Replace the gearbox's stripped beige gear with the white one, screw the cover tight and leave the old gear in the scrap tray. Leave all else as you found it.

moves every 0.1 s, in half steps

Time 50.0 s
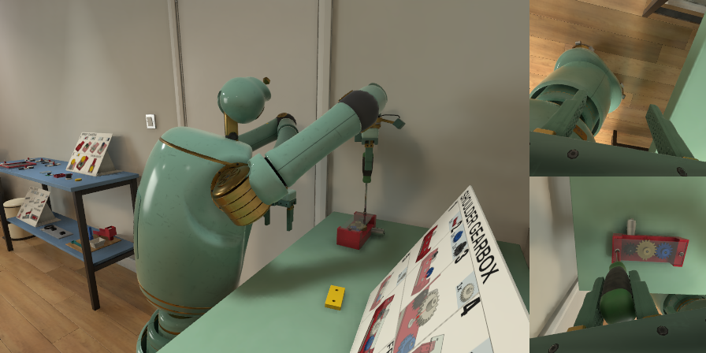C513 R581548483501600499479500402029e550502417 L509595479500600501582501443075e519515545

R499504502500386500500
R500504500500426500500
hold
hold
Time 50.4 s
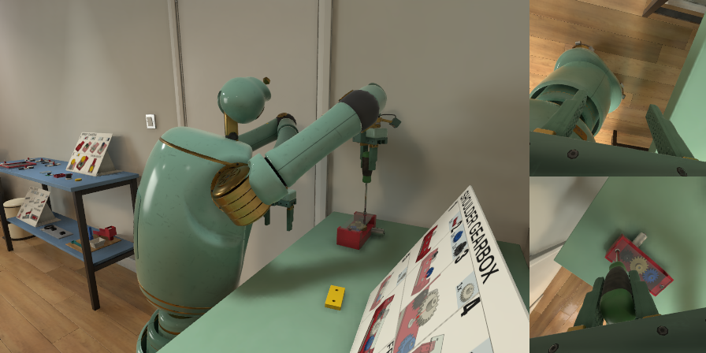C513 R581548483501600500532500405029e550502417 L509595479500600501582501443075e519515545

hold
R500492500
R500480500500506500500
R498480499500548500500
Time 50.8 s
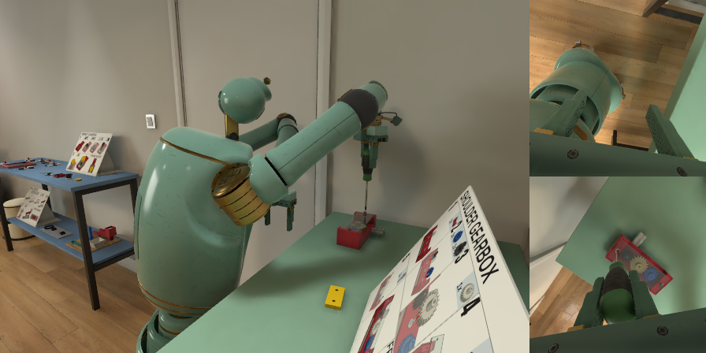C513 R581546483501600500527500404029e550501418 L509595479500600501582501443075e519515545

R496490499500594500500
R498496499500616500500
R499498497500620500500
R499498497500622500500
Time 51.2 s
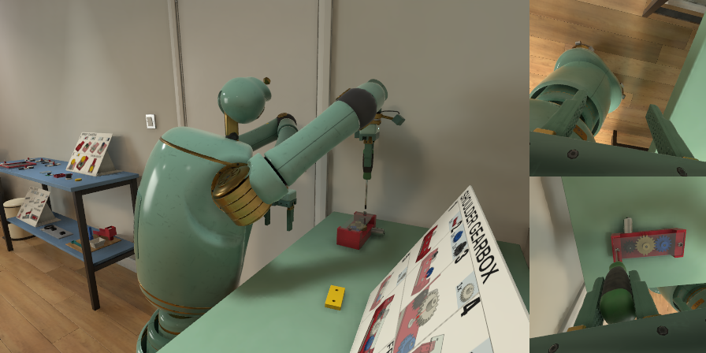C513 R581545482501600499446499416029e549501418 L509595479500600501582501443075e519515545

R496498499500622500500
R496500499500622500500
R498500499500620500500
R498498499500620500500
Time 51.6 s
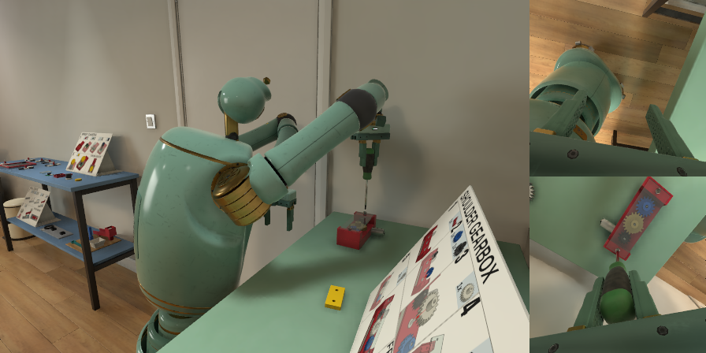C513 R581545482499600499401499490029e549501419 L509595479500600501582501443075e519515545

R497498501500622500500
R497498501501622498500
R498498499501622498500
R496498499500622500500
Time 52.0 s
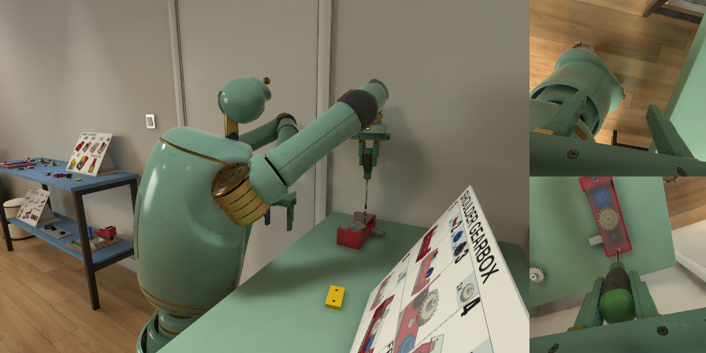C513 R580545482499600500430500571029e550501418 L509595479500600501582501443075e519515545

R497498501500622500500
R497498501500620500500
R497498501500620500500
R499498502500622500500
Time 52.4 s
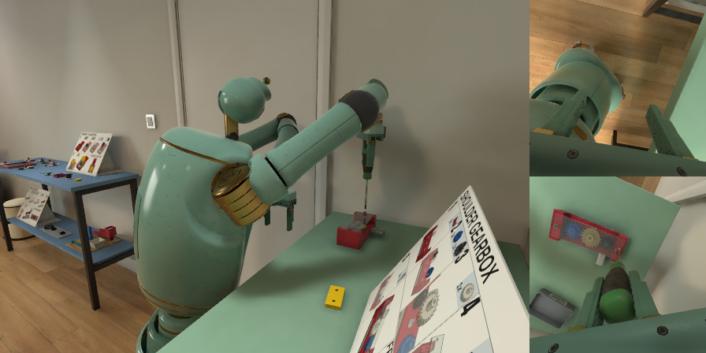C513 R580545483499600501511500599029e550502418 L509595479500600501582501443075e519515545

R499498502500622500500
R500500500500622500500
R500500500500620500500
R500502500500610500500
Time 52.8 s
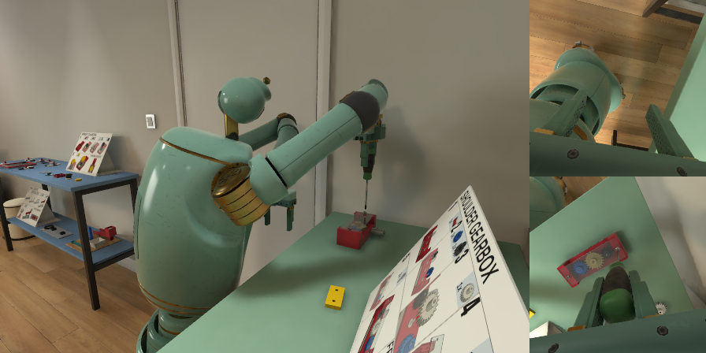C513 R580545483500600501584499554029e551502417 L509595479500600501582501443075e519515545

R500504500500590500500e498498499
R498514499500554500500
R498518499500512500500
R498514499500454500500
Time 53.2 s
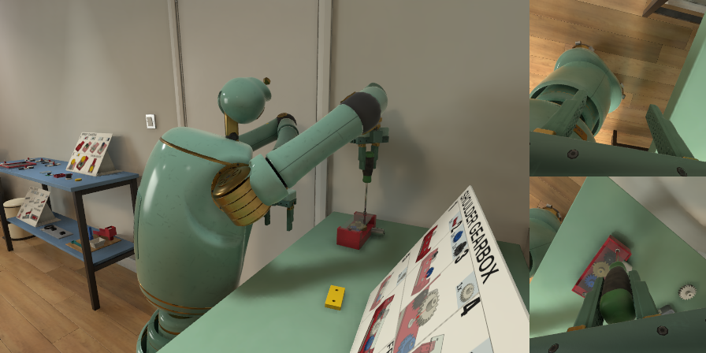C513 R580548483500600501595499530029e551503417 L509595479500600501582501443075e519515545

R498506499500408500500
R498504499500386500500
R498504499500380500500
R498504499500378500500
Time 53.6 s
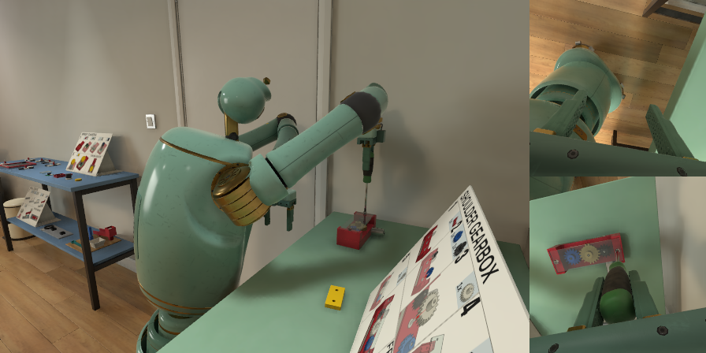C513 R580548483499600501543499590029e551503417 L509595479500600501582501443075e519515545

R498504499500378500500
R499504497500378500500
R499504497500380500500
R499504497500380500500
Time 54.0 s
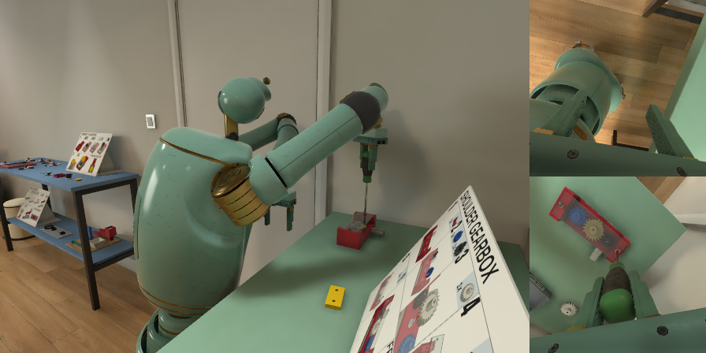C513 R580548483499600501458499591029e551503417 L509595479500600501582501443075e519515545

R498504499498380499500
R500504500498378499500
R501504498500378500500
R501504498499378502500
